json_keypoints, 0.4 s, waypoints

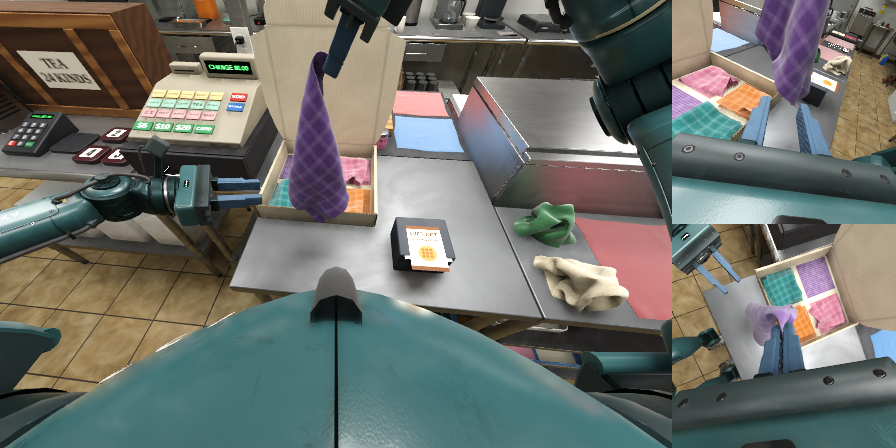R 449 3 397, 36 36 -86, 92 -27 28, 2. L 419 157 195, 30 -93 -23, -95 -30 0, 32. Base. Head 0 52. Camera 105 0 497, 62 0 -79, 0 -100 0
{"right": {"points": [405.6, -40.7, 500.4, 438.7, 5.5, 394.1, 459.0, -0.4, 400.2]}, "left": {"points": [383.4, 268.8, 222.1, 394.2, 149.6, 194.9, 443.5, 165.3, 195.1]}, "base": [0.0, 0.0, 0.000], "head": [0.001, 0.908]}

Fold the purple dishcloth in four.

{"right": {"points": [404.9, -39.3, 501.7, 437.6, 0.5, 392.9, 456.2, 0.5, 400.3]}, "left": {"points": [389.3, 271.9, 224.8, 395.3, 151.9, 199.5, 445.2, 165.5, 199.4]}, "head": [-0.002, 0.906]}
